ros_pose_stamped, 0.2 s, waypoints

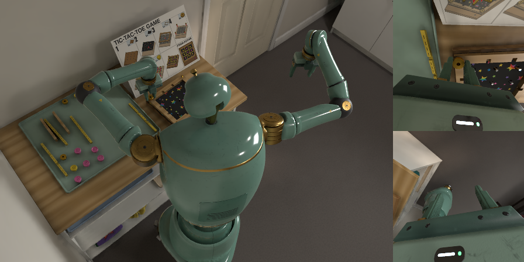R 405 -509 204, 0 0 -100, -17 -99 0, 75. L 513 170 64, 0 0 -100, 26 -96 0, 27. Base. Camera -499 257 1386, 50 -17 -85, -23 -97 5
right_pose: {position: {x: 0.4049, y: -0.5094, z: 0.2035}, orientation: {x: 0.996, y: -0.085, z: 0.002, w: 0.000}}
right_gripper: {position: 0.0753}
left_pose: {position: {x: 0.5134, y: 0.1698, z: 0.0639}, orientation: {x: -0.991, y: -0.133, z: 0.000, w: 0.001}}
left_gripper: {position: 0.0270}
base: {forward: 0.0000, left: 0.0000, turn_left: 0.000}

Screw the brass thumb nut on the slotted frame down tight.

right_pose: {position: {x: 0.4047, y: -0.5099, z: 0.2033}, orientation: {x: 0.996, y: -0.085, z: 0.001, w: 0.000}}
left_pose: {position: {x: 0.5129, y: 0.1698, z: 0.0644}, orientation: {x: -0.998, y: -0.064, z: 0.000, w: 0.002}}
left_gripper: {position: 0.0231}
base: {forward: 0.0000, left: 0.0005, turn_left: 0.000}
